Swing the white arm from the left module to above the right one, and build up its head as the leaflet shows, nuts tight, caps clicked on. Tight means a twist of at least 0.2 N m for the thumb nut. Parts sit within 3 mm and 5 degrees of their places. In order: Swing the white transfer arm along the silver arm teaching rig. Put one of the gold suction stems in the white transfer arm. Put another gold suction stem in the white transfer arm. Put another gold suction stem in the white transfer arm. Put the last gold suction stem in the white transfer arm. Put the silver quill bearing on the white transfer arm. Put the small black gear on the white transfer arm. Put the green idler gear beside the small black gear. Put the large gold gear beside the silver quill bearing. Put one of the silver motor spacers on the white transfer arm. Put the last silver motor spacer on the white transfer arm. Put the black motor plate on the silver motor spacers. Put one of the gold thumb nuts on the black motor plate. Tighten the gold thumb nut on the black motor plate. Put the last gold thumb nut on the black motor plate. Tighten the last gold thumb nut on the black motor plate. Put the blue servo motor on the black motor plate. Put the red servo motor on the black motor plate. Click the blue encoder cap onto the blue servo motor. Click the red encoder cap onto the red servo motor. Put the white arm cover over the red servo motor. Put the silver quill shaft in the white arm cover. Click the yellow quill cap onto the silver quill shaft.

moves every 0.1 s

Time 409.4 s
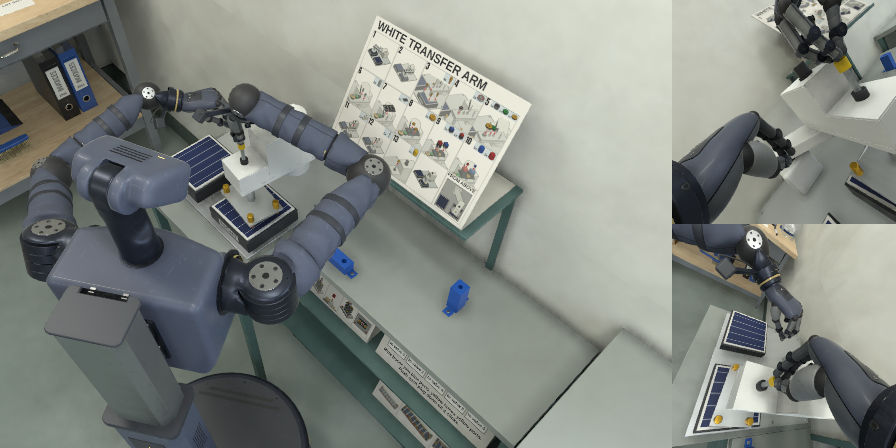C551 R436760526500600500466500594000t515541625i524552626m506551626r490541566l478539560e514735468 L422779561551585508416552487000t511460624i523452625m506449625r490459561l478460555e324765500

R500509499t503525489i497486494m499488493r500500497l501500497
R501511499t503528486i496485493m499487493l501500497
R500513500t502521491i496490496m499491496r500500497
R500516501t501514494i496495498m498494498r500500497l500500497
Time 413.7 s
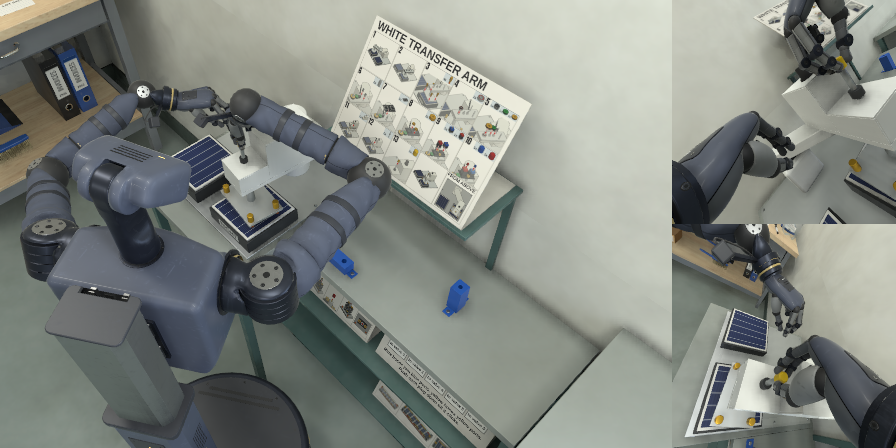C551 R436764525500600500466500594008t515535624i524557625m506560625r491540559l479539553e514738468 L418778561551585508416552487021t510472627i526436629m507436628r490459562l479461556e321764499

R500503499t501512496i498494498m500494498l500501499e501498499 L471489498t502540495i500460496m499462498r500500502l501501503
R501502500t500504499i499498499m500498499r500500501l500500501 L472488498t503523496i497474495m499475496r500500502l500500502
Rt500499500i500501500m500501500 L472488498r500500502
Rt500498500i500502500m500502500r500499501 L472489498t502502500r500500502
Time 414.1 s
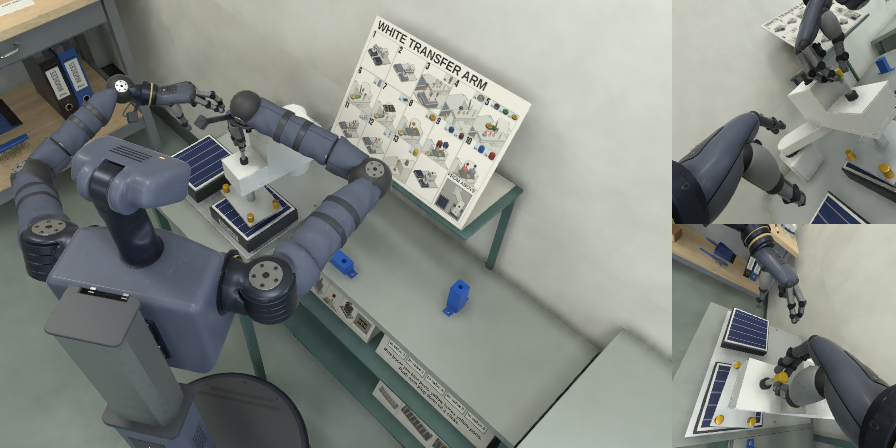C551 R436764525500600500466500594011t515534624i524558625m506561625r491541559l479539553e515737467 L406772560551585508416552487096t513512623i524396625m507395626r490459565l479461559e314763495

R500498500t500497500i500503500m500503500 L472489498
R500486499t500496500i500504500m500504500 L474490499
R500474496i500506500m500504500r500500502l500500501 L477490499e488492494
R500470481500502500500t500489500i500512500m500511500l500500503 L486494499t501500500
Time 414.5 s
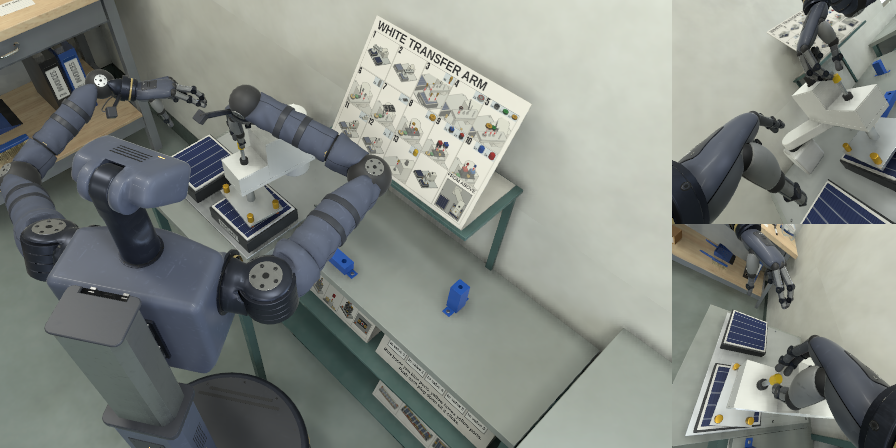C551 R436759525500600500466500594019t515530624i524563626m506565625r491540559l479539554e514734467 L395768560551585508416552487096t514512623i524395624m507394625r490459566l479461560e308760492

R500473465500504500500t500482500i500519500m500518500l500500503
R501482453500505500500t500476500i500524500m500524500r499500502l500500503
R501491448500506500500t500478500i500521500m500520500l500500503e511486489 L501499499500500501500
R501496446500506500500r500500502
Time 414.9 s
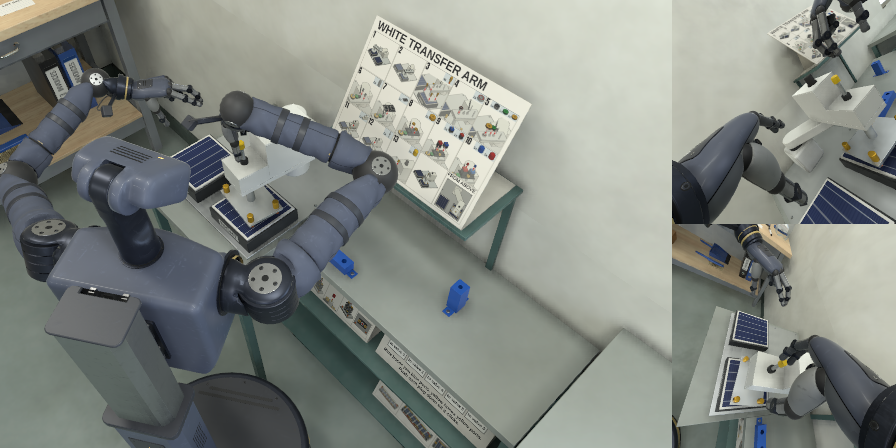C551 R436751507500600500473499596069t515506625i524589626m506590625r490540562l478539558e518728464 L393768560551586508415552487096t515512623i524395624m507394625r490459566l479461560e307760492

R501497446500506499500r500500502
R500499445499506499500r500500502
R500499447499506500500r500500502
R501500454499505500500r500500502l501500501
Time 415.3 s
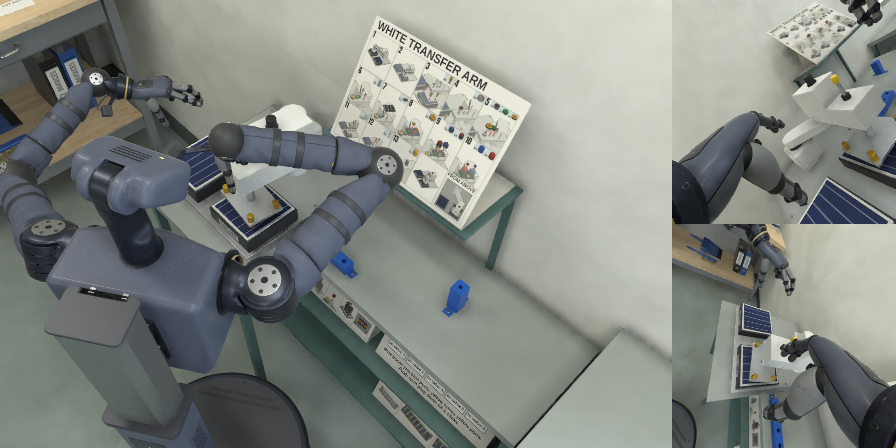C551 R436750484500600501482499598080t515499624i524594626m506594625r490540565l478539559e519723461 L393768559551586508415551487096t515512623i524395624m507394625r490459566l479461560e307759492

R502500463499504500500e500479492 L500500500
R501500478e500483493
Re500493497
hold
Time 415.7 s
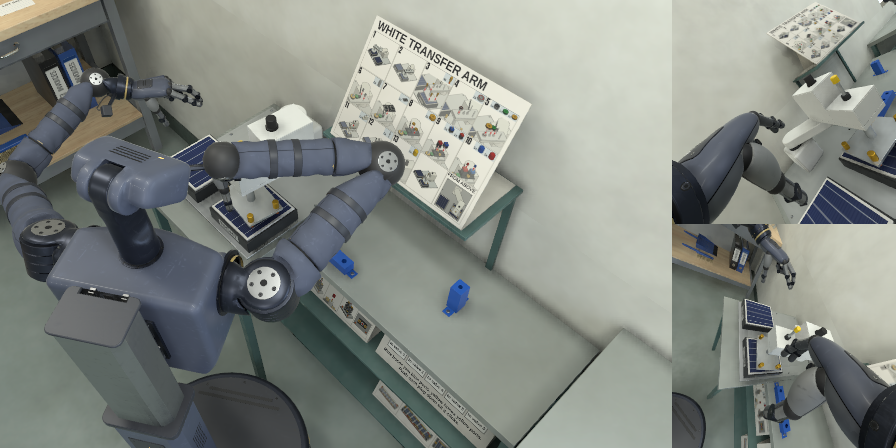C551 R436750473500600501485499599080t515499624i524594626m506594625r490540566l479539560e519717458 L393767559551586508415551487096t515512623i524395624m507394625r490459566l479461560e307759492

hold
hold
hold
L500499499
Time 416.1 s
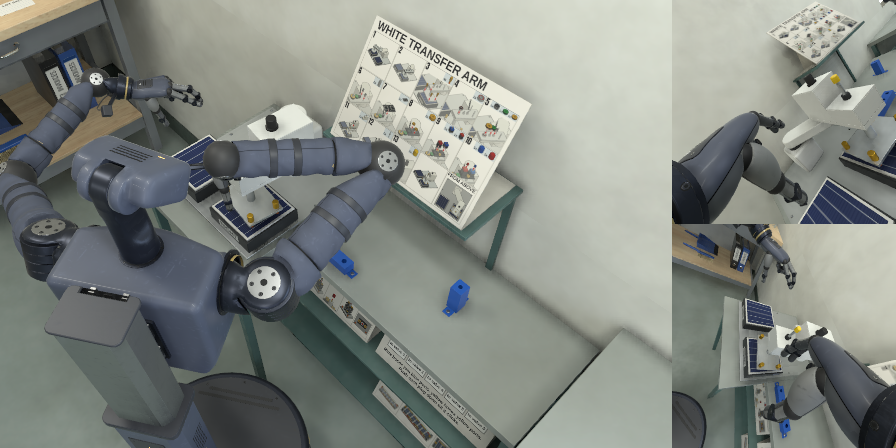C551 R436750474500600500485500599080t515499624i524594626m506594625r490540566l479539560e519717459 L393768559551586508415551487096t515512623i524395624m507394625r490459566l479461560e307759492

hold
hold
hold
hold
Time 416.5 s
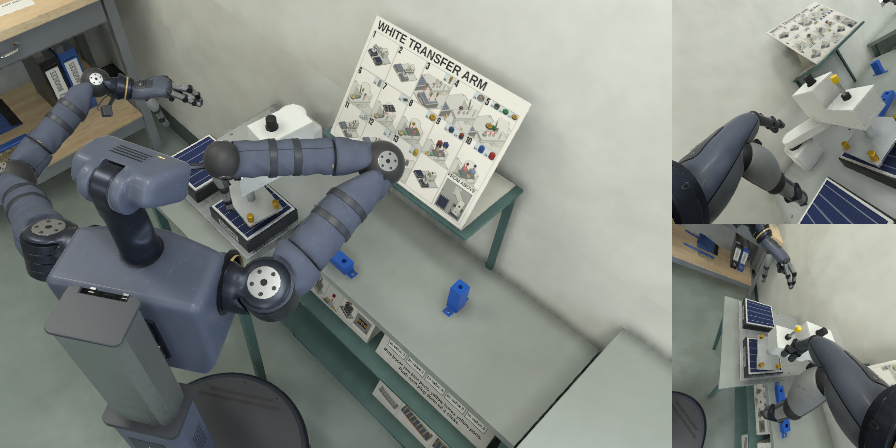C551 R436750474500600500485500599080t515499624i524594626m506594625r490540566l479539560e519717459 L393768559551586508415551487096t515512623i524395624m507394625r490459566l479461560e307759492

hold
hold
hold
hold
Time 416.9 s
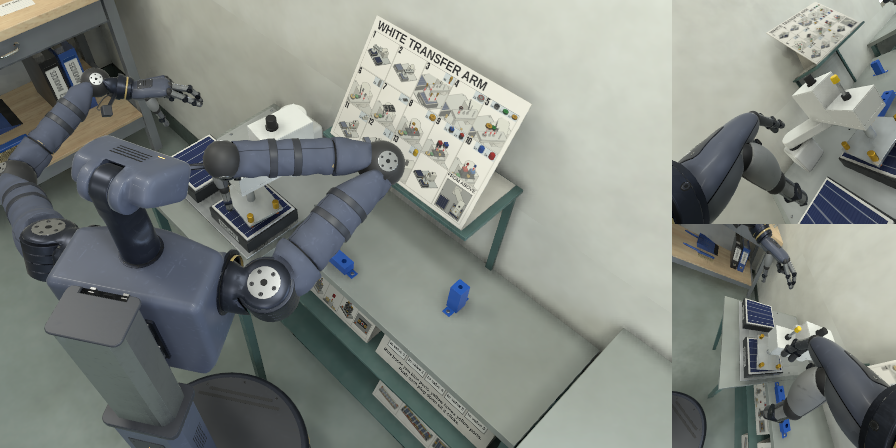C551 R436750474500600500485500599080t515499624i524594626m506594625r490540566l479539560e519717459 L393768559551586508415551487096t515512623i524395624m507394625r490459566l479461560e307759492

done
